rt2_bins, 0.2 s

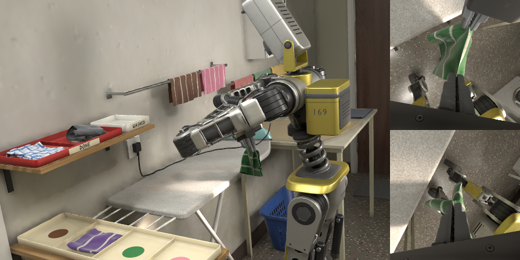R 321 -108 993, -38 -9 -92, -64 -69 33, 2. L 254 -42 1004, -4 -39 -92, -61 -72 33, 2. Base. Camera -519 1482 1513, 55 -80 -24, -84 -54 -10

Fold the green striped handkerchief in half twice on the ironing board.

0 128 128 127 127 130 128 255 127 128 128 127 129 128 255 128 128 128
